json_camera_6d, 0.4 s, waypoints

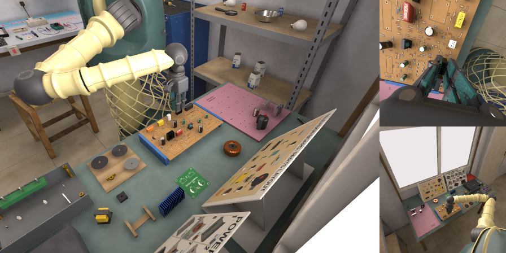R -51 -93 904, 0 73 68, -69 -49 53, 14. Base. Camera 629, 0 -74 -68
{"arm": {"position": [-0.051, -0.093, 0.904], "rotation": [-0.726, 0.468, -0.504, -0.688, -0.492, 0.534], "gripper": 0.014}, "base": [0.000, 0.000, 0.000]}

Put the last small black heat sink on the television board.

{"arm": {"position": [-0.050, -0.091, 0.907], "rotation": [-0.726, 0.469, -0.503, -0.688, -0.491, 0.535], "gripper": 0.008}, "base": [0.000, 0.000, 0.000]}
